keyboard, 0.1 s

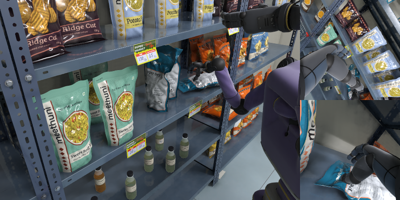R 243 521 1303, -34 89 32, -28 -42 87, 47, tips 17 9 106, 26 71 106, 7 71 106. L 258 95 703, -5 2 100, 95 -31 5, 83, tips 17 11 104, 26 -92 107, 7 -92 107. Camera 1547, 0 46 89, 100 1 0

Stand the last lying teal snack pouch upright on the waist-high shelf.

R> d1 f5 s3 i1 q1 l4 x1
